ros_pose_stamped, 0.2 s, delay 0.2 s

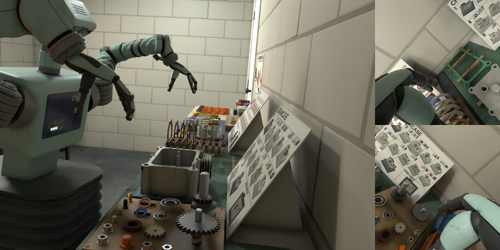R 422 -312 1140, 0 12 -99, 97 25 3, 81, tips 13 -10 103, 18 89 104, 3 89 105. L 353 422 1133, 0 0 -100, -99 -16 0, 81, tips 13 10 103, 18 -89 104, 3 -90 105. Camera 741 -872 1241, -26 95 -18, 96 28 6
right_pose: {position: {x: 0.4217, y: -0.3123, z: 1.1398}, orientation: {x: -0.609, y: -0.791, z: -0.048, w: 0.035}}
right_gripper: {position: 0.0806}
right_thumb: {thumb_x: 0.0126, thumb_y: -0.0103, thumb_z: 0.1033}
right_index: {index_x: 0.0178, index_y: 0.0890, index_z: 0.1043}
right_middle: {middle_x: 0.0034, middle_y: 0.0895, middle_z: 0.1053}
left_pose: {position: {x: 0.3525, y: 0.4217, z: 1.1326}, orientation: {x: 0.760, y: -0.650, z: 0.001, w: 0.000}}
left_gripper: {position: 0.0806}
left_thumb: {thumb_x: 0.0127, thumb_y: 0.0103, thumb_z: 0.1033}
left_index: {index_x: 0.0178, index_y: -0.0890, index_z: 0.1043}
left_middle: {middle_x: 0.0034, middle_y: -0.0895, middle_z: 0.1052}

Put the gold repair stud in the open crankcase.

right_pose: {position: {x: 0.4175, y: -0.2460, z: 1.1166}, orientation: {x: -0.507, y: -0.862, z: -0.018, w: 0.016}}
left_pose: {position: {x: 0.3526, y: 0.4225, z: 1.1322}, orientation: {x: 0.760, y: -0.649, z: 0.001, w: 0.000}}
